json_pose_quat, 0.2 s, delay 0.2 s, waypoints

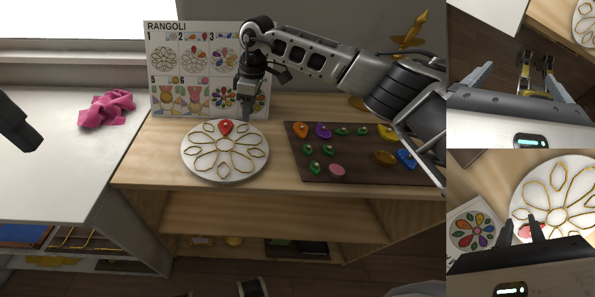R 546 -163 73, 1 0 -100, -87 49 -1, 32. L 282 219 264, 0 0 -100, 0 -100 0, 110. Base. Head -10 46. Camera 119 -14 384, 68 -12 -72, -17 -98 0
{"right": {"position": [0.546, -0.163, 0.073], "rotation": [0.002, -0.505, 0.863, -0.003], "gripper": 0.032}, "left": {"position": [0.282, 0.219, 0.264], "rotation": [0.001, 1.000, 0.001, 0.000], "gripper": 0.110}, "base": [0.000, 0.000, 0.000], "head": [-0.174, 0.804]}

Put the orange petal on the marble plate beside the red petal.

{"right": {"position": [0.534, -0.225, 0.070], "rotation": [0.000, -0.584, 0.812, -0.001]}, "head": [-0.171, 0.803]}
